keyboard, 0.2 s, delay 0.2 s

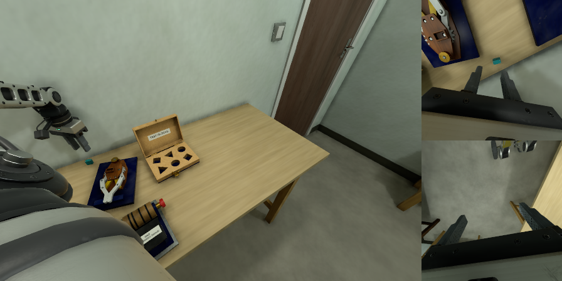R 393 75 -35, 0 100 0, -82 0 57, 110. L -505 440 455, 0 100 0, -98 0 20, 40. Base. Head 34 42. Camera 541, 0 66 75, 100 0 0

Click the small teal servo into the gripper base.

L> a1 f24 q7
